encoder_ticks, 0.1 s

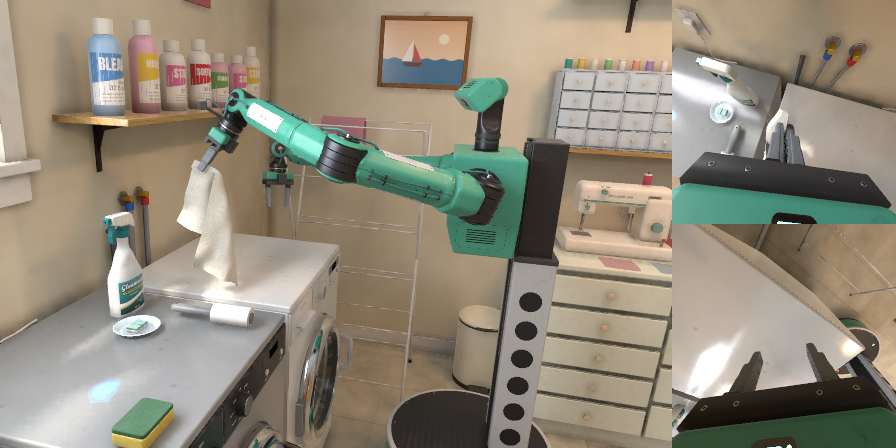R joints 85 18 -69 46 -97 98 73, 789 -179 153, -5 17 -98, -72 -69 -9, 64. L joints 109 33 -91 63 76 -81 36, 832 317 365, 54 14 -83, 14 -99 -8, 3. Torso joints 619. Camera 148 1584 603, 22 -94 -27, -97 -24 4
3013,2253,1266,2572,944,3167,2875,64,3287,2426,1014,2765,2911,1126,2463,3,619

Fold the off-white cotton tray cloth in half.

3024,2245,1275,2491,957,3179,2892,64,3271,2425,1012,2828,2914,1120,2507,0,619
